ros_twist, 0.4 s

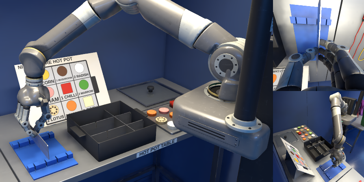R 658 330 121, 3 11 -99, 21 97 11, 0, tips 0 -11 175, 30 8 178, 0 9 177, -30 9 178. Base. Camera -329 878 725, 61 -70 -38, -75 -67 3

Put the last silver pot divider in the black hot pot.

twist: {linear: {x: -0.055, y: -0.144, z: 0.121}, angular: {x: 0.00, y: 0.01, z: 0.00}}
gripper: {position: 0.000}
thumb: {thumb_x: 0.000, thumb_y: 0.000, thumb_z: 0.000}
index: {index_x: 0.000, index_y: 0.000, index_z: 0.000}
middle: {middle_x: 0.000, middle_y: 0.000, middle_z: 0.000}
ring: {ring_x: 0.000, ring_y: 0.000, ring_z: 0.000}
cmd_vel: {linear: {x: 0.000, y: 0.000}, angular: {z: 0.000}}
